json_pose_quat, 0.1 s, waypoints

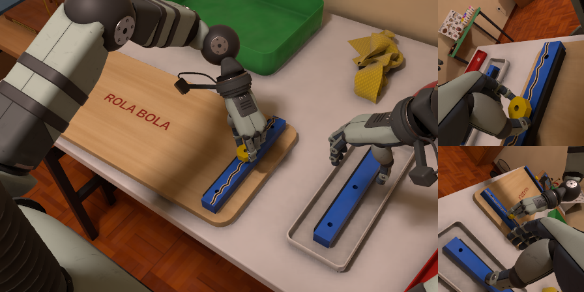R 488 -121 922, 0 1 -100, -1 100 1, 58, tips 13 4 105, 18 75 105, 3 75 105, -10 75 102. L 490 97 824, -1 0 -100, 42 91 0, 19, tips 12 -18 104, 13 -61 106, 6 -37 55, -9 -35 50. Base. Camera 39 -258 1485, 49 45 -75, 61 -79 -8
{"right": {"position": [0.488, -0.121, 0.922], "rotation": [0.001, 0.005, -1.000, -0.003], "gripper": 0.058, "thumb": [0.013, 0.004, 0.105], "index": [0.018, 0.075, 0.105], "middle": [0.003, 0.075, 0.105], "ring": [-0.010, 0.075, 0.102]}, "left": {"position": [0.490, 0.097, 0.824], "rotation": [0.004, -0.213, -0.977, 0.002], "gripper": 0.019, "thumb": [0.012, -0.018, 0.104], "index": [0.013, -0.061, 0.106], "middle": [0.006, -0.037, 0.055], "ring": [-0.009, -0.035, 0.050]}, "base": [0.000, 0.000, 0.000]}

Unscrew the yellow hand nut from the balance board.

{"right": {"rotation": [0.001, -0.001, -1.000, -0.002], "thumb": [0.013, 0.004, 0.104], "index": [0.018, 0.074, 0.105], "middle": [0.003, 0.074, 0.105]}, "left": {"position": [0.490, 0.096, 0.824], "rotation": [0.004, -0.210, -0.978, 0.001], "gripper": 0.003, "thumb": [0.012, -0.023, 0.103], "index": [0.013, -0.055, 0.104], "middle": [0.006, -0.038, 0.055], "ring": [-0.009, -0.034, 0.050]}, "base": [0.000, 0.000, 0.001]}
